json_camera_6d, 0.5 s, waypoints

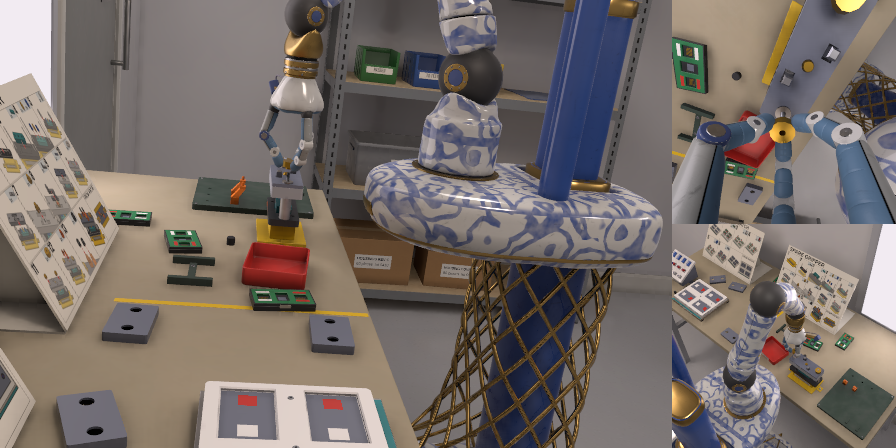R -80 -112 1316, -12 95 29, 99 11 6, 20, tips 0 -19 146, 15 9 146, -15 8 146. Base. Camera 426, 12 -95 -29
{"arm": {"position": [-0.080, -0.112, 1.316], "rotation": [-0.020, -0.293, 0.956, 0.992, 0.111, 0.055], "gripper": 0.020, "thumb": [0.000, -0.019, 0.146], "index": [0.015, 0.009, 0.146], "middle": [-0.015, 0.008, 0.146]}, "base": [0.000, 0.000, 0.000]}

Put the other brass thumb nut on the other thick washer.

{"arm": {"position": [-0.080, -0.102, 1.319], "rotation": [-0.019, -0.297, 0.955, 0.992, 0.116, 0.056], "gripper": 0.005, "thumb": [0.000, -0.011, 0.142], "index": [0.006, 0.002, 0.142], "middle": [-0.006, 0.001, 0.141]}, "base": [0.000, 0.000, 0.000]}
